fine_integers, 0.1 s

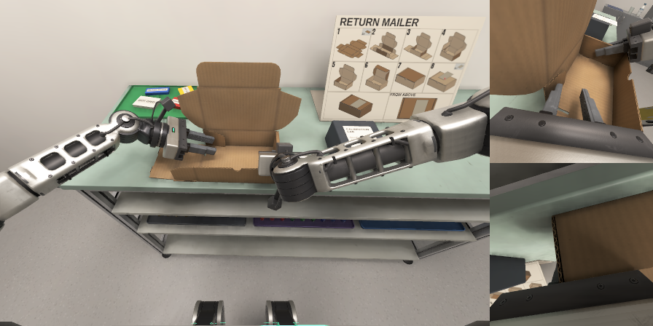R 466 -89 38, 80 -3 -60, 3 100 0, 9. L 500 97 39, 18 -86 -48, -98 -21 1, 35. Base. Head 0 52. Camera 115 0 443, 62 0 -78, 0 -100 0
46573,-8935,3780,363,22186,-190,881,50023,9683,3892,17619,-14166,10367,3456,0,0,0,-17,9009

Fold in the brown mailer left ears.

46615,-8871,3670,280,22200,-144,16,49370,11959,5064,17574,-14662,9940,3469,15,-12,-4,2,9000
